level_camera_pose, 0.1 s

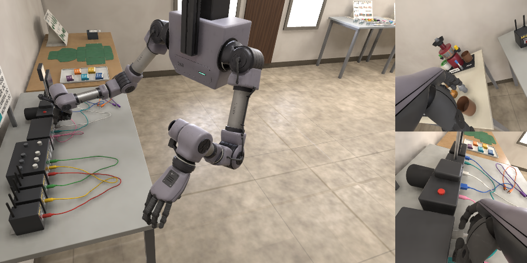R -692 837 1206, -26 91 -31, -6 31 95, 7, tips 16 31 108, 22 62 109, 5 43 74, -11 40 66, -27 38 60. L -59 635 522, 0 100 0, 68 0 73, 96, tips 15 12 123, 26 -106 124, 5 -106 125, -16 -106 122, -40 -102 103. Base. Camera 897, 4 57 82, 100 -6 0
R327709552474591469494531595007t500500500i500500500m500500500r500500500l500500500 L485659380500600500568500573096t500500500i500500500m500500500r500500500l500500500 B500500500

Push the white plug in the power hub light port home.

R327710552475591466494534594007
